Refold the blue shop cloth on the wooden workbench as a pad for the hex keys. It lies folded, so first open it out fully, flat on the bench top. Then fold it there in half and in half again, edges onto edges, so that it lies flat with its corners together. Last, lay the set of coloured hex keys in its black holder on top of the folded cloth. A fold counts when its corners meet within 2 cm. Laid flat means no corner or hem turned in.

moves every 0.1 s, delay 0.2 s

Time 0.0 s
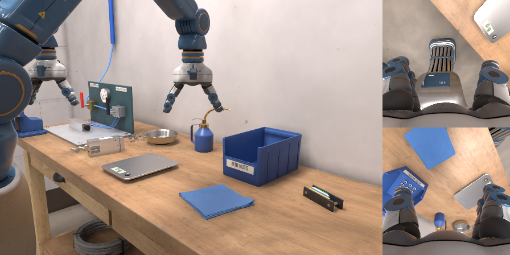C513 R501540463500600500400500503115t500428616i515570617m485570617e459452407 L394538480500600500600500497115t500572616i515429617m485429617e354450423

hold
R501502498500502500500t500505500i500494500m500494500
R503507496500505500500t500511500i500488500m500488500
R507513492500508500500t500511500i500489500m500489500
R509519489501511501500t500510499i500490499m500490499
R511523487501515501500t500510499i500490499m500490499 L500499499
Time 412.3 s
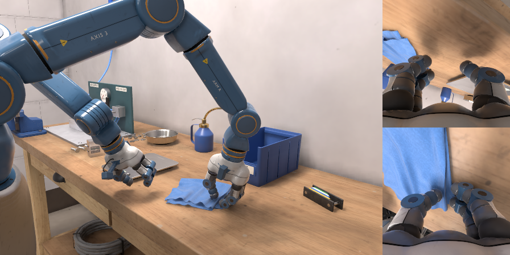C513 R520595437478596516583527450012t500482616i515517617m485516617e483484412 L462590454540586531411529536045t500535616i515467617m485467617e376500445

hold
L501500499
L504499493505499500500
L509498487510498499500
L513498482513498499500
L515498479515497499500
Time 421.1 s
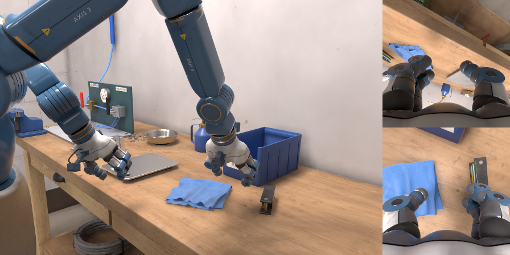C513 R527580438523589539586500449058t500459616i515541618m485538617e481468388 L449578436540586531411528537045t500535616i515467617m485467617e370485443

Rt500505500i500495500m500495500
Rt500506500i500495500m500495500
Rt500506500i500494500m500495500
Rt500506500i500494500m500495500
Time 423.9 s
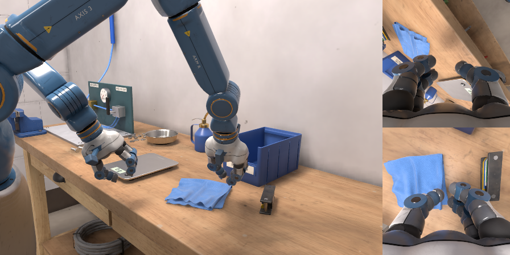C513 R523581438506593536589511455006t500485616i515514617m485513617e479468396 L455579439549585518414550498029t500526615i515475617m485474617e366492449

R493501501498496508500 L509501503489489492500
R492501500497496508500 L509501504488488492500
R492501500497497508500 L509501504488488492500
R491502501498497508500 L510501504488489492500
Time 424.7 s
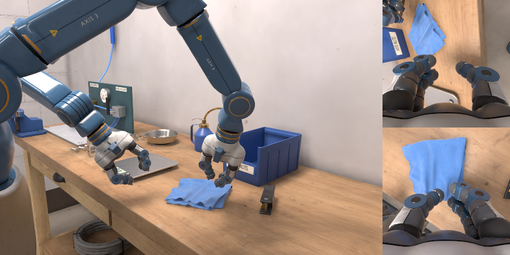C513 R516582439478594527588531464006t500485616i515514617m485513617e481473402 L464581442564576509437559449030t500527616i515475618m485475617e361508455

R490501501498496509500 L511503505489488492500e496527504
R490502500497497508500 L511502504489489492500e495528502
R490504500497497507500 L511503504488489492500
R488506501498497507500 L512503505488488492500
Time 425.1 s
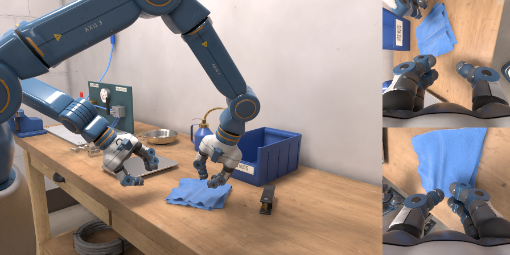C513 R511583439465591522585541467006t500485616i515514617m485513617e482477404 L469582444572569508456554429030t500527616i515475618m485475617e359520457

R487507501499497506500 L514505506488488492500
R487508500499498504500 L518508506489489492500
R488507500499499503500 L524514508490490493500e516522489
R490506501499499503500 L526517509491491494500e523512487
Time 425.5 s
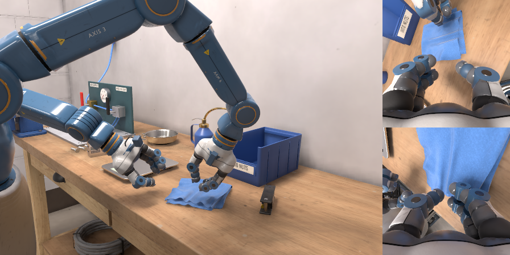C513 R506586440456588518583548470006t500485616i515514617m485513617e483481406 L476584447578562509476543413030t500527616i515475618m485475617e360532455

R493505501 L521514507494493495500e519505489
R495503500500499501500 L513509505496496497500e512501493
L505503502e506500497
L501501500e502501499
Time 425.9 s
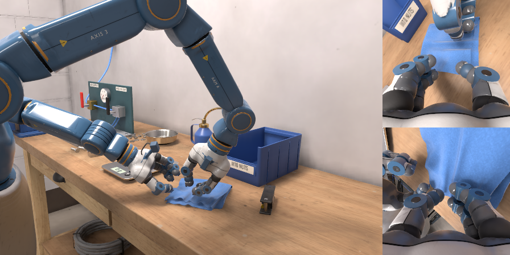C513 R502588440453587517581550470006t500485616i515514617m485513617e484482408 L485591450581558511488535407030t500527616i515475618m485475617e368535450

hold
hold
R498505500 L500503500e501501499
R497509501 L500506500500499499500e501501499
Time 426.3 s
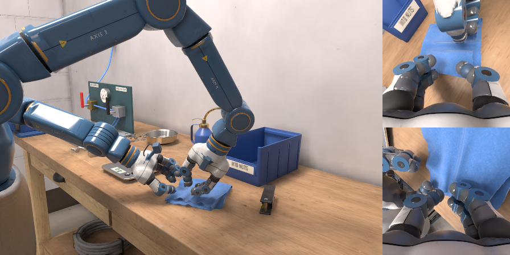C513 R502588440453587517581550471006t500485616i515514617m485513617e484482407 L486591450581558511488534407030t500527616i515475618m485475617e368535450

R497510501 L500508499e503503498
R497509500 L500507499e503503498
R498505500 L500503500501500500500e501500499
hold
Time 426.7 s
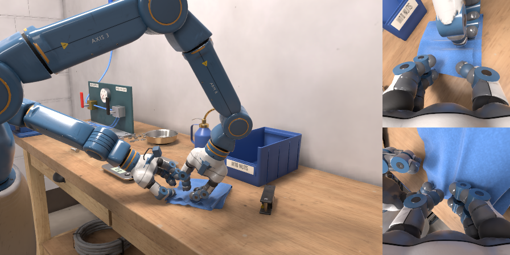C513 R501593440453587517581550471006t500485616i515514617m485513617e485484408 L486594450581557512489534407030t500527616i515475618m485475617e369536449

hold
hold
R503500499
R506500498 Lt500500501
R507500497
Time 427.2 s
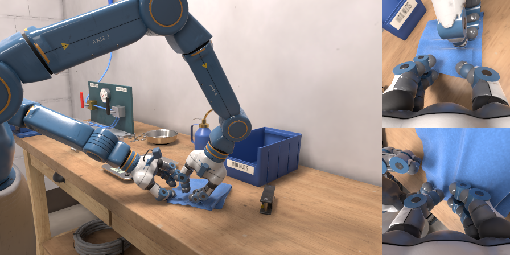C513 R501593441453587517581550471006t500485616i515514617m485513617e485485408 L486594450581557512489535407030t500527615i515475618m485475617e369536449

R506500497
R506500497
R507499497
R507499498
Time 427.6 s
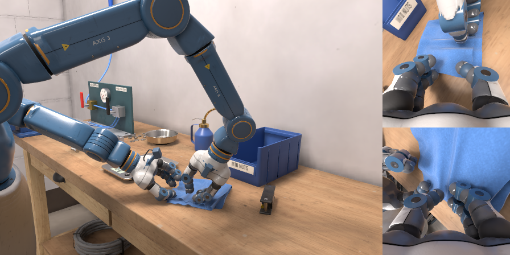C513 R504593439453587517581550471006t500485616i515514617m485513617e486486408 L486594450581557512489535407030t500527616i515475618m485475617e369536449

R506500498
hold
hold
hold
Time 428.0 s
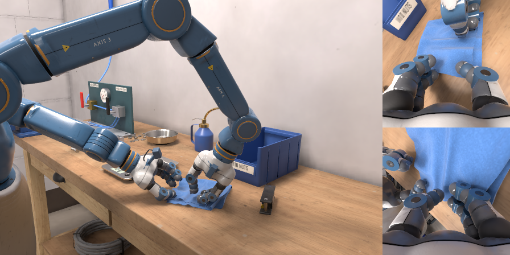C513 R507593438453587517581550471006t500485616i515514617m485513617e486487408 L486594450581557512489535407030t500527616i515475618m485475617e369536449

R502500499 Lt500500499
R504500498
R504500498
R504499499
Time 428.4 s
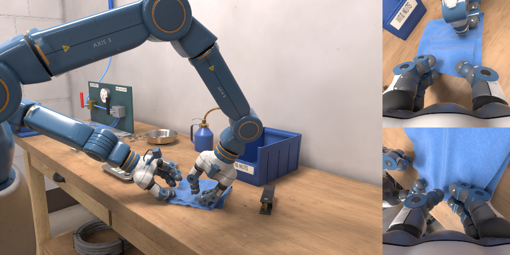C513 R507593438453587517581550471006t500485616i515514617m485513617e486488407 L486594450581557512489535407030t500527616i515475618m485475617e369536449

R504499499
R504500498
R504500498
R503500498
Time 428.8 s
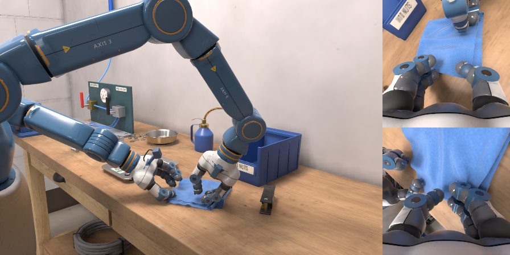C513 R509593438453587517581550471006t500485616i515514617m485513617e487489407 L486594450581557512489535407030t500527615i515475618m485475617e369536449

hold
hold
hold
R500494500
R500488500
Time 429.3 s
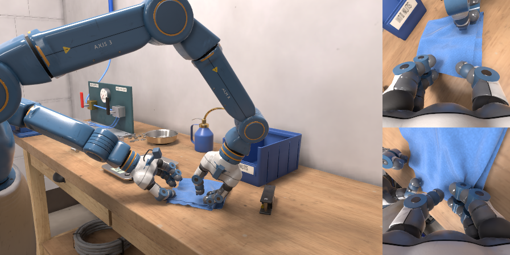C513 R510593437453587517581550471006t500485616i515514617m485513617e487489407 L486594450581557512489535407030t500527615i515475618m485475617e369536449

R500486499
R500487499
R500487500
R500487500
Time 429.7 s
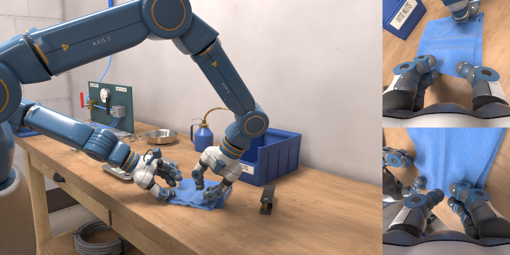C513 R510588437453587517582550471006t500485616i515514617m485513617e486485406 L486594450581557512489535407030t500527615i515475618m485475617e369536449

R500492500
hold
hold
hold
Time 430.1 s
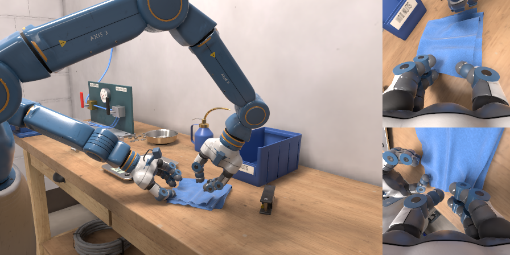C513 R510584437453587517581550471006t500485616i515514617m485513617e485483406 L486594450581557512489535407030t500527615i515475618m485475617e369536449

R502498498498500496500t500497500i500502500m500503500
R504496497497500491500t500492500i500508500m500508500
R506495496496500488500t500488500i500512500m500512500
R507495494495500486500
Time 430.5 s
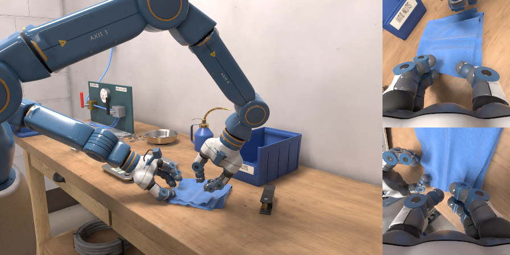C513 R511584437457589515584546470008t500484616i515514617m485514617e483480406 L486594450581557512489535407030t500527615i515475618m485475617e369536449

R507495494494500485500
R507495495494500484500
R507494495494500484500
R507494495495500485500
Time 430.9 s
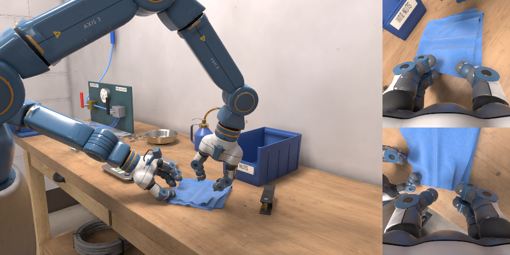C513 R514582434477597508591524467028t500474616i515525617m485524617e477472408 L486594450581557512489535407030t500527615i515475618m485475617e369536449

R506496495496500488500
R505497496497500492500
R503498498498500496500
hold
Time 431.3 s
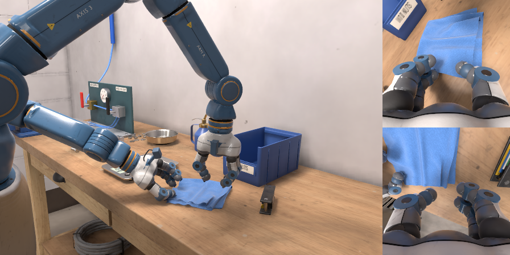C513 R517580432497600501594503466030t500473616i515526617m485525617e472467410 L486594450581557512489535407030t500527615i515475618m485475617e369536449

hold
hold
Rt500494502i500506502m500507502
Rt500479505i500520504m500518504
Rt500466503i500534503m500533503
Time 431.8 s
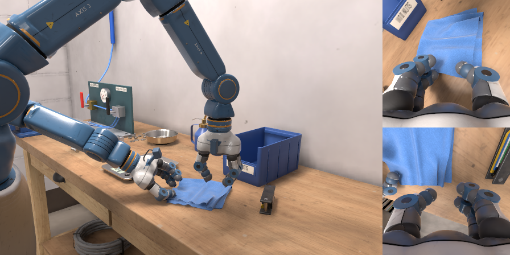C513 R517579432499600500594500466032t500472616i515527618m485526618e471466411 L486594450581557512489535407030t500527615i515475618m485475617e369536449

Rt500463498i500535499m500536499
Ri500526497
Rt500484495i500517496m500518496
Ri500509497m500510497
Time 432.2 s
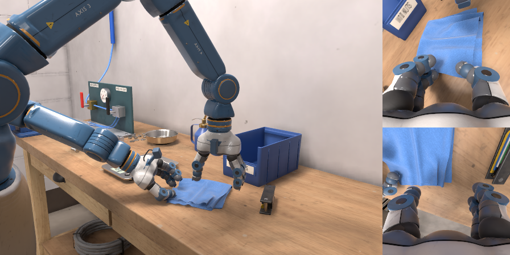C513 R517579432499600500594501466103t500435619i515561621m485561621e471467411 L486594450581557512489535407030t500527615i515475618m485475617e369536449

hold
Rt500500499i500499499m500499499
R499500500t500508500i500493499m500492499
Rt500512500i500490499m500489499
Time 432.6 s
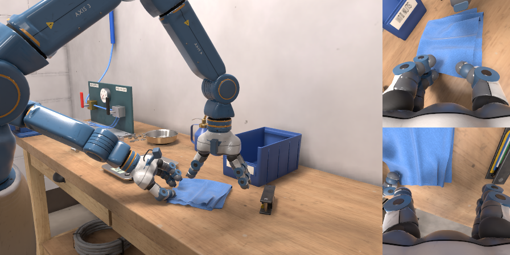C513 R517579432499600500594501466115t500429616i515569618m485569618e471467411 L486594450581557512489535407030t500527615i515475618m485475617e369536449

R499500500t500511500i500490499m500490499
R499500500t500510499i500490499m500490499
R499500500t500511500i500489500m500489500
R499500500t500511500i500488500m500488500
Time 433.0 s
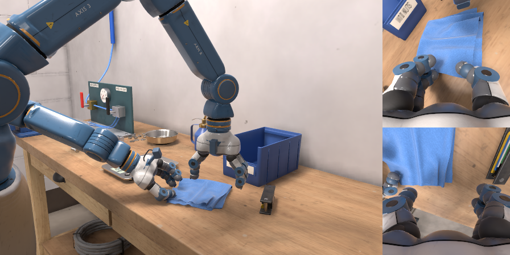C513 R517580432499600500594501466093t500441616i515557617m485557617e471466411 L486594450581557512489535407030t500527615i515475618m485475617e369536449

R499500501t500511500i500488500m500488500
R498499500t500511500i500488500m500488500
R498500500t500511500i500488500m500488500
R499500500t500512500i500488500m500488500
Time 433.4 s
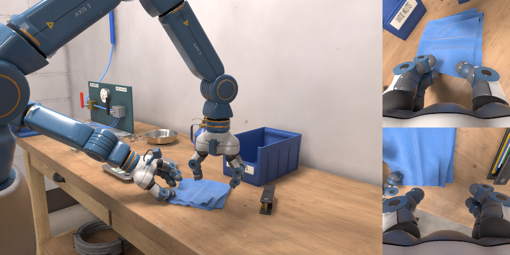C513 R516580433499600500594501466067t500454616i515544617m485544617e471466411 L486594450581557512489535407030t500527615i515475618m485475617e369536449

Rt500512500i500488500m500488500
R499500500t500513500i500488500m500488500
Rt500503499i500498499m500498499
R499500500t500508497i500493498m500493498
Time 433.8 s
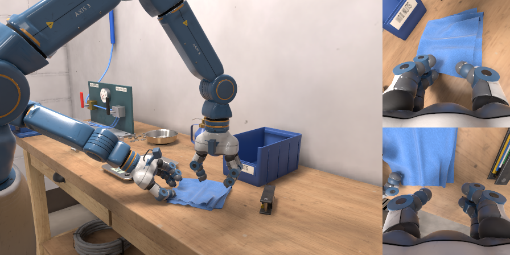C513 R516580433499600500594501466041t500468616i515531618m485531618e471466411 L486594450581557512489535407030t500527615i515475618m485475617e369536449

R498500500t500505500i500495500m500495500
Rt500505498i500496499m500497499
Rt500509496i500493497m500493497
Rt500500501i500499500m500499500
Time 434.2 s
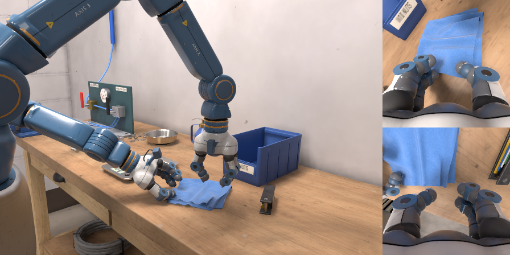C513 R515580433499600500594500466029t500474615i515525617m485526617e471466411 L486594450581557512489535407030t500527615i515475618m485475617e369536449

Rt500503499i500497499m500497499
Rt500497502i500502502m500502502
Rt500501500i500500501m500500501
Rt500506498i500496499m500496499
R499500500t500499500i501500500m500500501
R497505501500500499500t500502499i500497499m500497499
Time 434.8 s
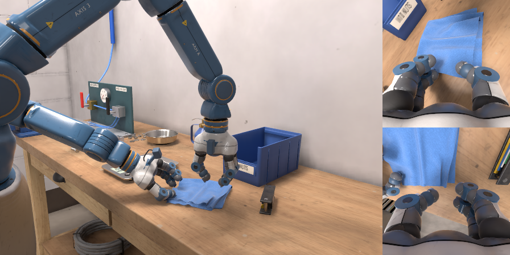C513 R515580433499600500594501466023t500478614i515523617m485523617e471466411 L486594450581557512489535407030t500527615i515475618m485475617e369536449

R495510502t500496502i500502501m500502501
R494513502
R493514502
R494512502
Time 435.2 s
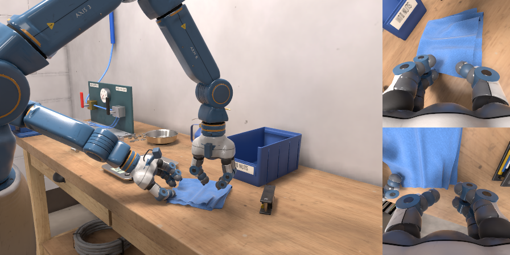C513 R513584434500600500594500466024t500477615i515523617m485523617e471468413 L486594450581557512489535407030t500527615i515475618m485475617e369536449

R495510501500499500500
hold
R499501500
hold
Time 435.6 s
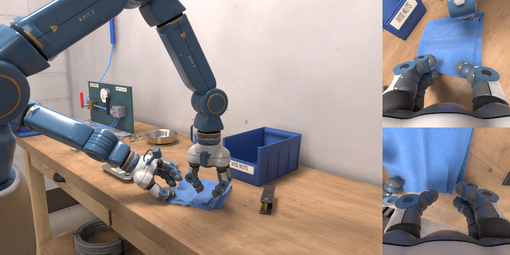C513 R511588434500600500594500467026t500475616i515523617m485523617e472470415 L486594450581557512489535407030t500527615i515475618m485475617e369536449

hold
R498504500
R497508501
R497510501
R496510501501501500500
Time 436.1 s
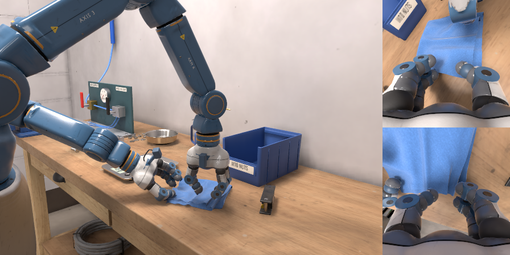C513 R510590435500600500594500467026t500475616i515523617m485524617e472471415 L486594450581557512489535407030t500527615i515475618m485475617e369536449

R496509501
R497508501
R498505500
hold
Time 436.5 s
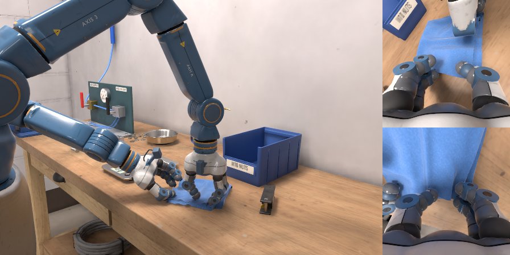C513 R509594435500600500594500466026t500475616i515523617m485524617e473473417 L486594450581557512489535407030t500527615i515475618m485475617e369536449

hold
R501500499t500502500i500498500m500498500
R502500499t500504499i500497499m500497499
R502500500t500510496i500492497m500492497
R502499500t500514492i500488494m500488494
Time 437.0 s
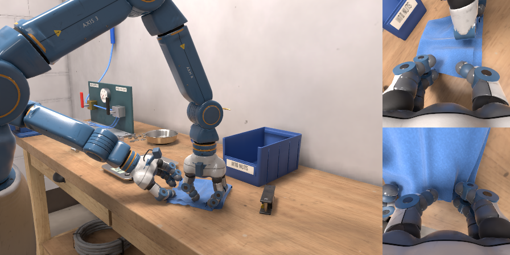C513 R509595435500600500594500466024t500476616i515523617m485523617e474474417 L486594450581557512489535407030t500527615i515475618m485475617e369536449

R502499499t500513493i500489495m500488495
R502500499t500507496i500493497m500493497
R502500499t500492506i500506504m500506504
R502500499t500493507i500504505m500504505
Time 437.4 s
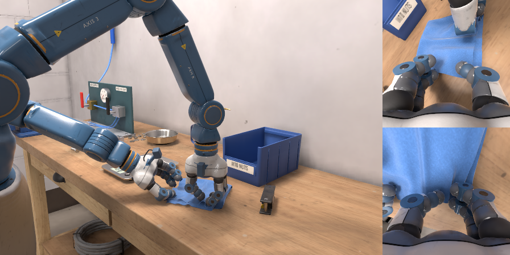C513 R510595435500600501594500466000t500489609i515512612m485512613e474474416 L486594450581557512489535407030t500527615i515475618m485475617e369536449

R502499499t500495506
R502499499t500500502i500499502m500499502
Rt500503501i500497501m500495502
R501500499t500504500i500494503m500494503
